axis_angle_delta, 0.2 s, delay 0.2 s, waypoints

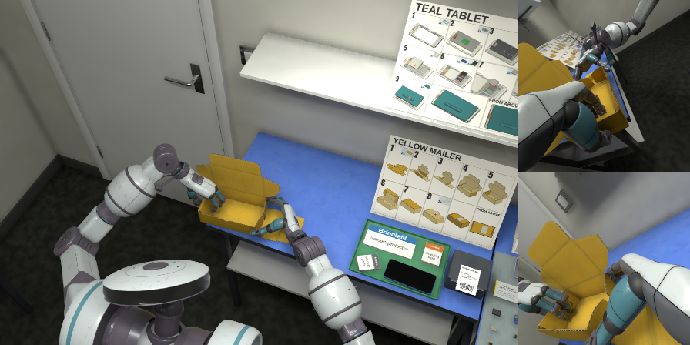R 707 -40 845, 1 94 -34, 100 -1 0, 119, tips 21 -20 148, 29 132 152, 6 129 155. L 690 163 835, 0 -4 -100, -10 99 -4, 26, tips 22 -38 152, 30 -82 154, 6 -86 153. Base. Camera -277 -493 2487, 56 25 -79, 34 -94 -6

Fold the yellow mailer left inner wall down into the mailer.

right position: 0.1 0.0 -0.1; rotation: -0.98 -0.15 0.09 0.7; thumb: 0.1 0.1 0.1; index: 0.1 -0.1 0.0; middle: 0.0 0.0 0.0
left position: 0.1 0.3 -0.4; rotation: -0.94 -0.33 -0.09 0.9; gripper: 0.6; thumb: 0.0 -0.9 -0.1; index: -0.1 0.9 -0.1; middle: 0.0 0.3 0.0
base: 0.0 0.0 0.0
